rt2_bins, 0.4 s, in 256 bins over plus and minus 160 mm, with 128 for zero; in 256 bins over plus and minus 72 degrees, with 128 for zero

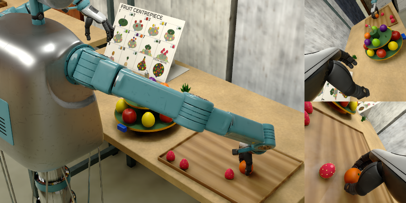R 430 -528 889, 0 0 -100, 68 73 0, 41, tips 15 19 124, 21 74 125, 4 75 125. L 459 237 1142, 0 0 -100, -53 85 -1, 70, tips 15 -4 125, 21 -89 125, 4 -90 126. Base. Camera -697 -1176 1897, 62 60 -51, 69 -73 -2

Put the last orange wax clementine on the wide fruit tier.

0 128 128 135 128 128 128 187 128 129 128 128 127 127 128 127 128 128 128 128 128 128 128 68 128 128 128 128 128 128 128 128 128 128 128 128
